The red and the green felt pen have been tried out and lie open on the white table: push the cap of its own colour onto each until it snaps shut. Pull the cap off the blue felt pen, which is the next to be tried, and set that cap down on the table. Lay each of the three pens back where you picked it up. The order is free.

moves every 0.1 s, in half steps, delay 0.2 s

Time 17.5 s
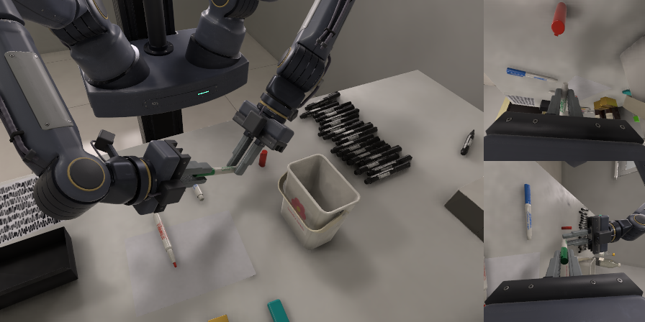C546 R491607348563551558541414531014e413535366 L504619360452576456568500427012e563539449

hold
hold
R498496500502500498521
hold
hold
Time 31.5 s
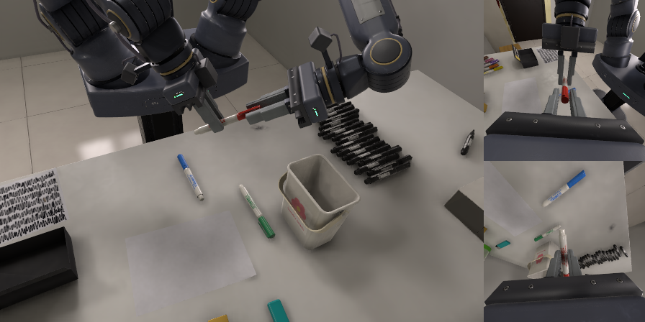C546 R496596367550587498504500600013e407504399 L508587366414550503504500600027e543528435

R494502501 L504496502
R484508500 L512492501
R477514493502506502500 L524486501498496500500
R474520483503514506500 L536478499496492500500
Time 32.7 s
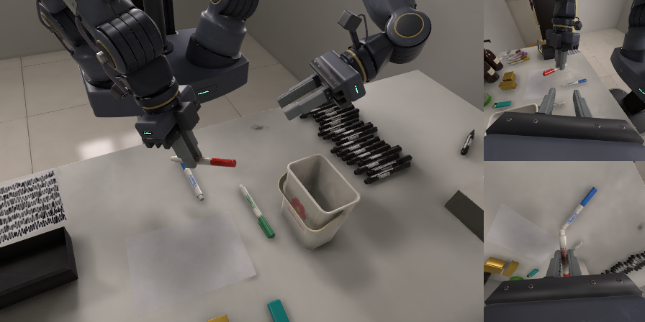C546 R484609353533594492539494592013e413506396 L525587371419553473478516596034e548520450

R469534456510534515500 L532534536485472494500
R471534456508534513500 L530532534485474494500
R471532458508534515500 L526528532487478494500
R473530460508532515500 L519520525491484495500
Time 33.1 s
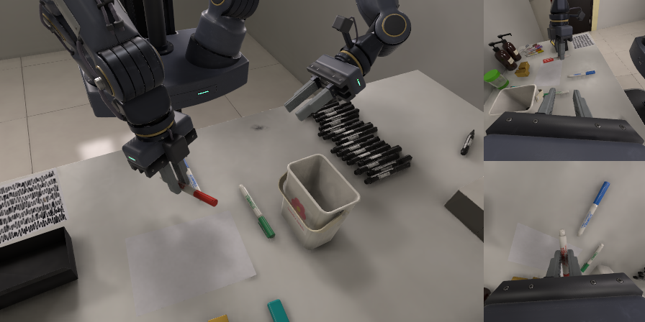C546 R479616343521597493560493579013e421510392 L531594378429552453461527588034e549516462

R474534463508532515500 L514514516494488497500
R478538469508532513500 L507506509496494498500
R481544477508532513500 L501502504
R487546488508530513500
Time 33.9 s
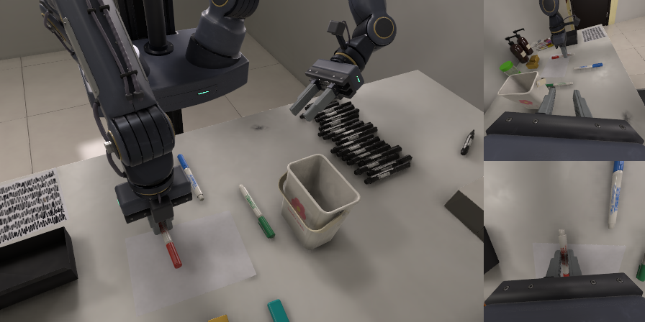C546 R472632333500600500588500547013e437522382 L536598382436550441453534581034e550514468

R498512502500500500521
hold
hold
hold
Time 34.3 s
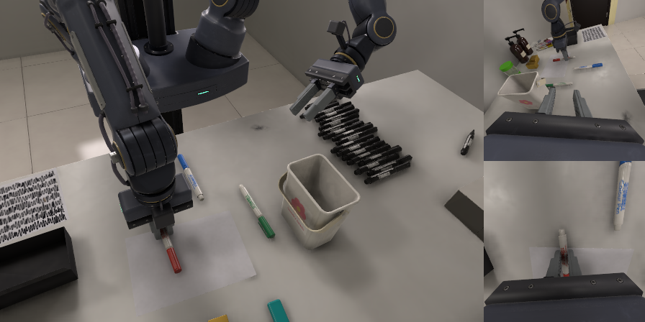C546 R471636333500600500589500546013e438525381 L536598382436550442453534581034e550514468

hold
hold
hold
hold
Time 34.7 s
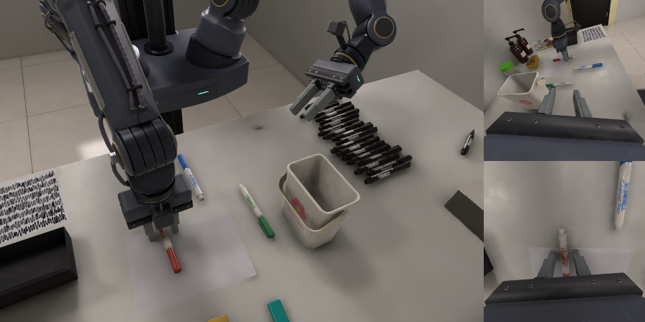C546 R471636332500600500589500546034e438525381 L535598382436550442453534581034e550514468

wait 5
R498500500
L498498500
hold
hold
R498484502 L498498502
R500466504
R501440510
R503426523
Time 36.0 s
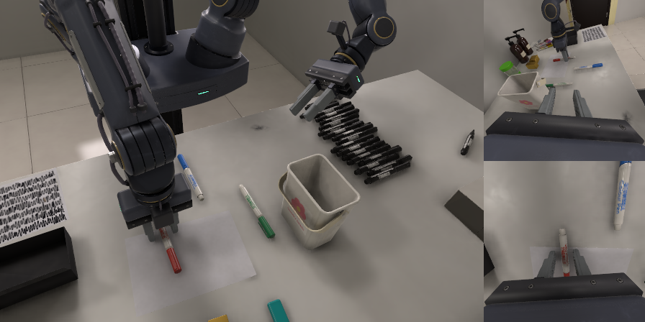C546 R471633333500600500589500546034e438523382 L535598382436550442453534581034e550514468

R509442554
R517472587e503458555
R521492605
R524496612
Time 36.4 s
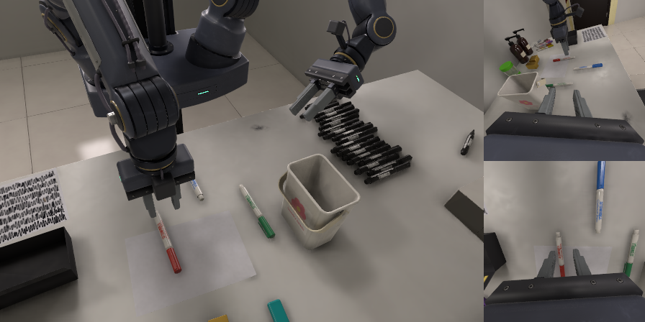C546 R473623340500600500589500546034e435517388 L535598382436550442453534581034e550514468

R521500605500502500500
R518500595
R513500574
R508500545
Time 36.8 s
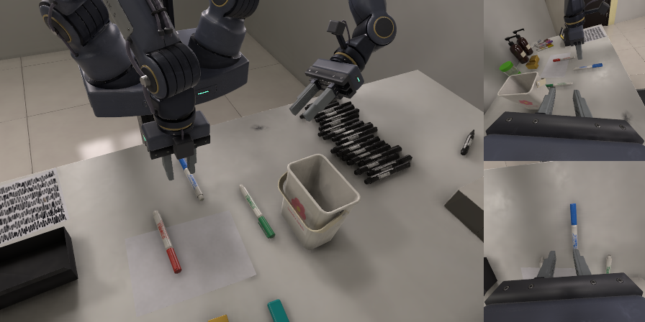C546 R478623362500600499589500545034e436509399 L535598382436550442453534581034e550514468

R503500521
hold
hold
R498498502
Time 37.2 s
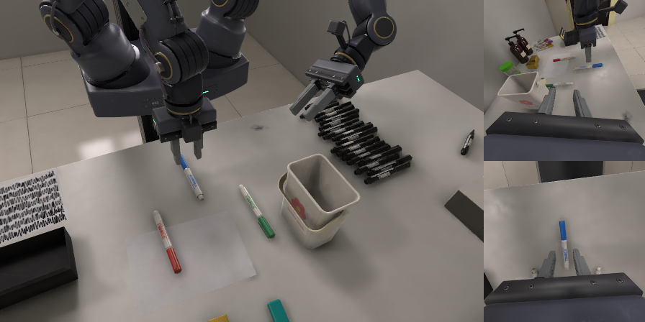C546 R479623370500600500589500545034e437507404 L535598382436550442453534581034e550514468

R500500500
R503506494
R507516489
R510528481500498500500
R513538477
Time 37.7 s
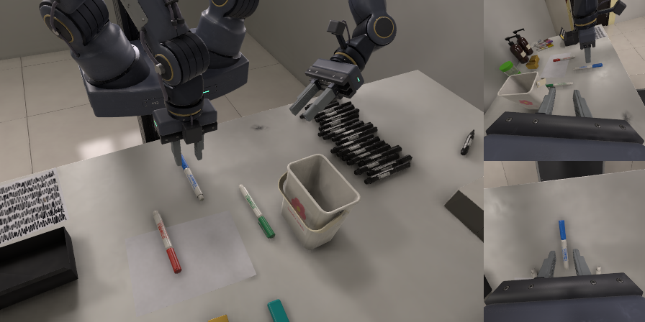C546 R480624369500600500589500545034e438507404 L535598382436550442453534581034e550514468

R510542481
R503542490
R500534498
R498526502
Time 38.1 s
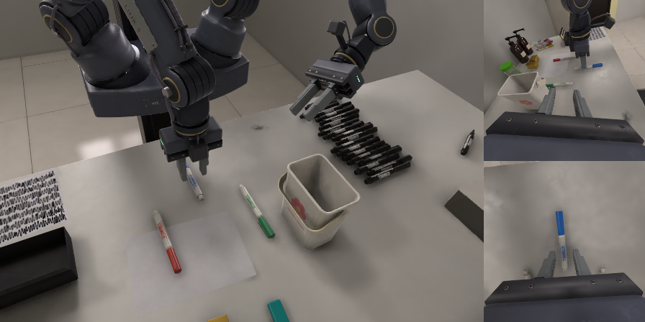C546 R483633365499600500589500546034e444514398 L535598382436550442453534581034e550514468

R498514502
hold
hold
R498500502500500500466
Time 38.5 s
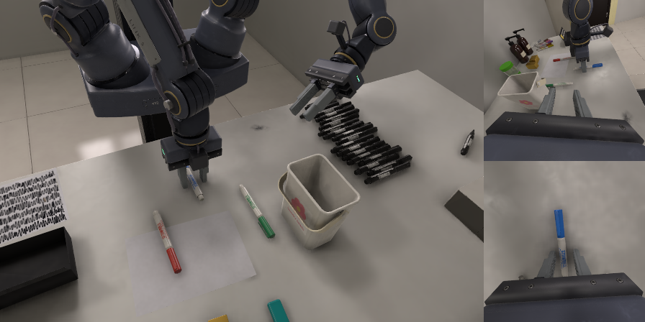C546 R482636365500600500589500546034e446516397 L535598382436550442453534581034e550514468

hold
hold
hold
hold
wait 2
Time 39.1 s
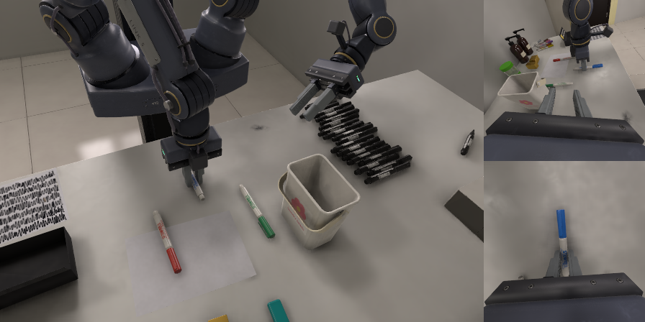C546 R482637365500600500589500546013e446516397 L535598382436550442453534581034e550514468

hold
R500484500 L501492506
R500470500502502498500 L507482511
R500460502506512499500 L515464522
R500460504510524497500 L517456526
R509460505512532498500 L502470512
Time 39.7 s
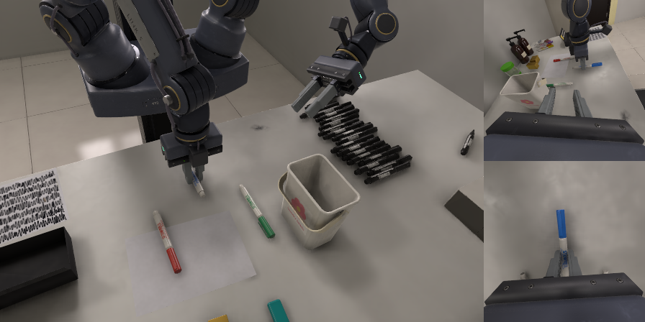C546 R483633365500600501589499545013e445514397 L537596384436550441453535581034e550514469

R520460504514534498500 L485490492
R528468505516534498500 L480502485500500502500
R530474506517536496500 L487504490
R530478506515534496500
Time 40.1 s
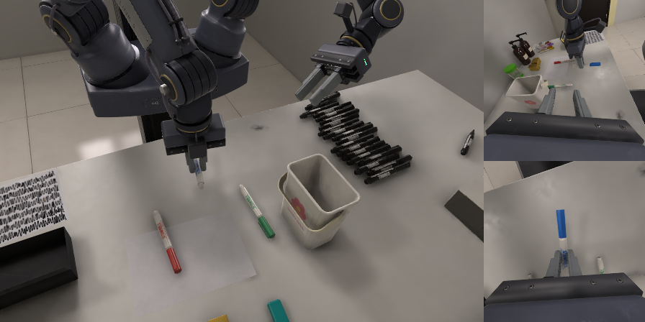C546 R486625366503599510597495523013e441512398 L537591385436550442453534581034e547511473

R533478506515534496500
R537478507514534498500
R542478505516536498500
R542476505517536496500
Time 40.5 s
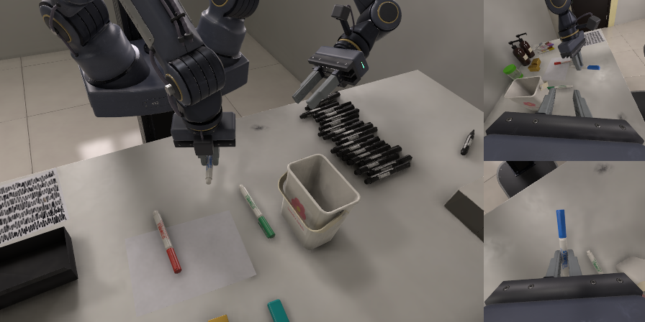C546 R492620367509598519600492498013e442513397 L536592384436550441452534581034e547511472

R540476505515536496500
R539476507515534496500
R542476505515536496500
R542478505515536496500
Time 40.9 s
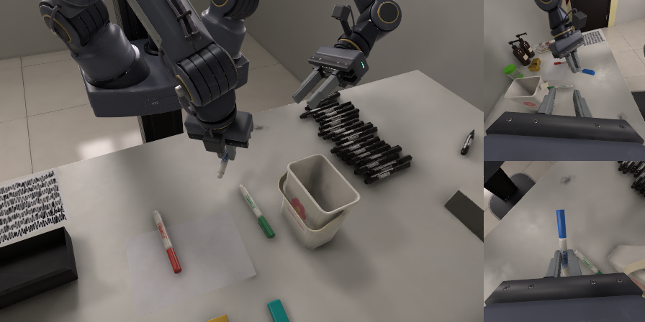C546 R501616368516595527596492472013e444515396 L536592384436550441452534581034e547511472

R542476503515536496500
R542476503515534496500
R540476503516534498500
R540478505516534498500
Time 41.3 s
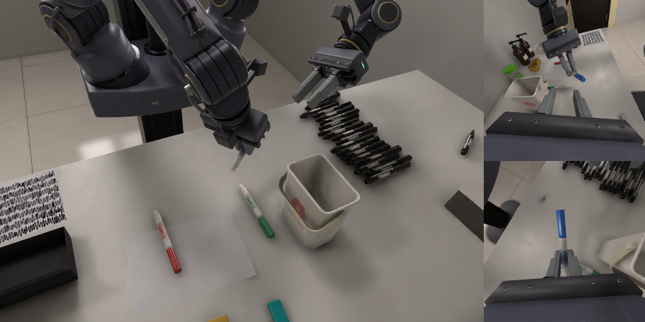C546 R510611369526591531585494448013e446516396 L536592384436550441452534581034e547511472

R536478503512530498500
R526484503508522497500
R516488502506514497500
R506494501502508498500
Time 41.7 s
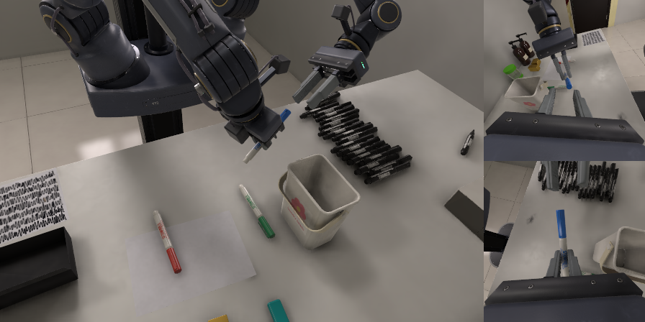C546 R519607369534588534571499430013e448517396 L536592384436550441452534581034e547511472

hold
hold
hold
L489504495
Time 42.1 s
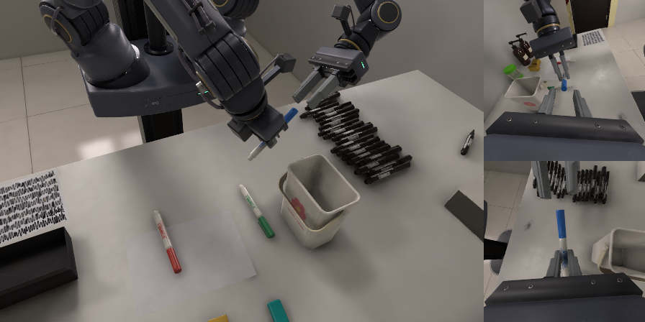C546 R520606370537587533567500426013e448517396 L536592384436550441452534581034e547511472

L480512485
L470518478
L469520476
L471518476
L478514481
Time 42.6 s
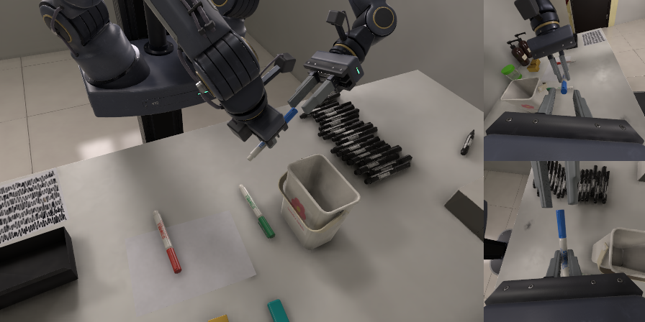C546 R520606369537587533567500426013e448517396 L533594381436550441452534581034e548513470

L485506490
hold
hold
L500498502500500500466
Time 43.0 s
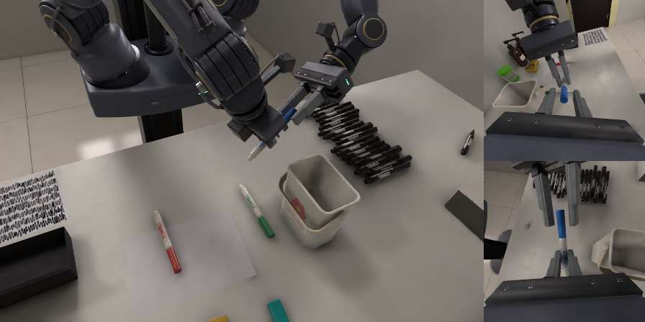C546 R520606369537587533567500426013e448517396 L528597377436550441452534581034e549514466

hold
hold
hold
hold
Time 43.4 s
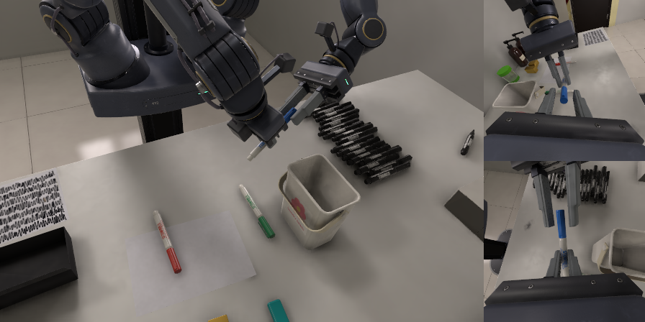C546 R520606369537587533567500426013e448517396 L528597377436550441452534581025e549514466

hold
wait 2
L503494506
L509490511
L514486516
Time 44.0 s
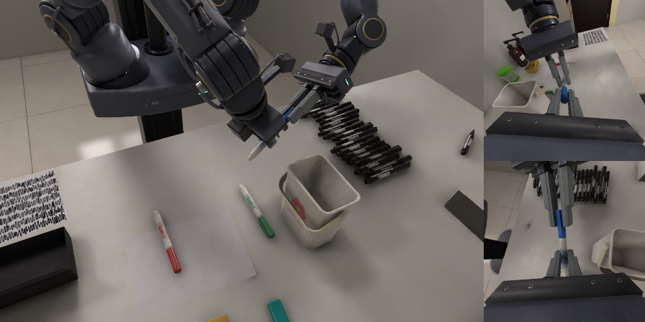C546 R520606370537587534568500426013e448517397 L529597377436550441452534581013e549514466

L520484519
L525478525
L527476528
L525476525
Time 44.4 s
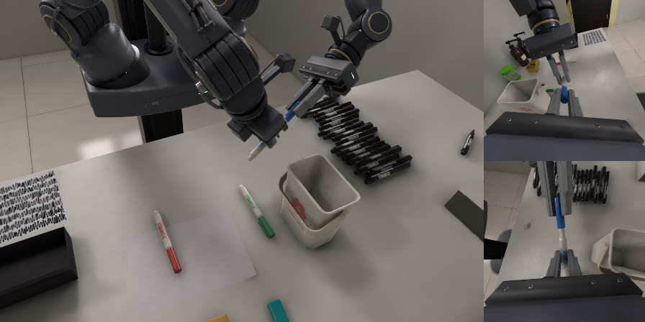C546 R520606369537587533567500426013e448517396 L532595380436550441452534581013e548513468

L522480521
L510488513
hold
hold
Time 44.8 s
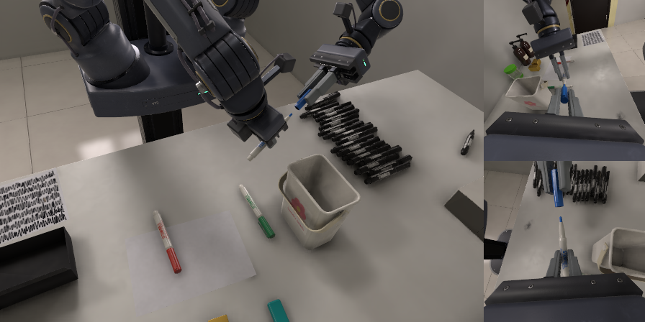C546 R520606369537587533567500426013e448517396 L537591385436550441452534581013e547511473

L498500500
hold
R494502501498496500500 L494504499500504496500
R486504500496490500500 L490508499501508490500
R474510501492480501500 L484518498504514482500
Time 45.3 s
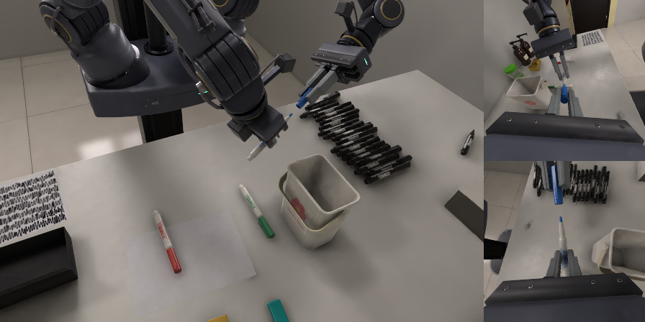C546 R520606369537587533567500426013e448517396 L537591385436550441452534581013e547511473

R464514499490472503500 L480526498505520476500
R458518501488468502500 L476530497505524472500
R454520498486466502500 L476532497506526470500
R452520498484466502500 L474534497508526471500
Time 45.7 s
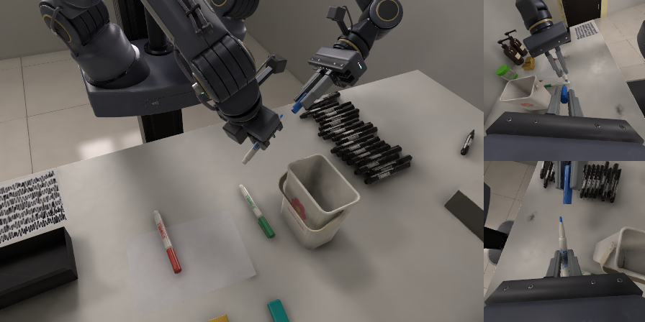C546 R516608369532589533576497435013e447517396 L535594385436558449464537586013e546511470

R454520498483466504500 L476534495508526471500
R454520498485464504500 L478532495506524470500
R454520498485464504500 L478532497506526470500
R454518498486466502500 L478532497506526470500
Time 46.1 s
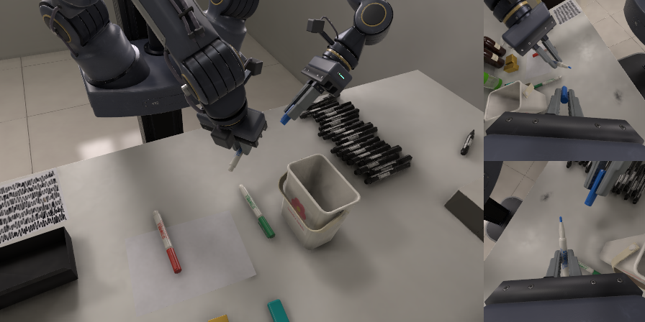C546 R506613369521593530591492459013e445515396 L530602384443574465491537592013e543511463

R456518496484466502500 L478532495506526470500
R456518496483464504500e497492510 L478532495506524470500
R454520498483464504500e497492510 L478530495506526468500
R456518498485466504500e493492507 L482530498506526468500
